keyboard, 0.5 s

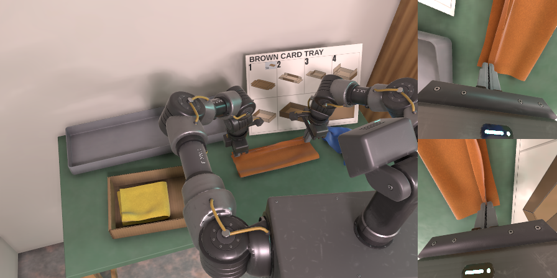R 334 1176 903, -9 99 6, -26 -9 96, 2. L 74 1175 841, 2 100 8, 26 7 -96, 1. Base. Camera 1203, -2 79 61, 100 2 0

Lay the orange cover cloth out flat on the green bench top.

R> a2 f5 w7 z20 L> a2 f7 w8 z25
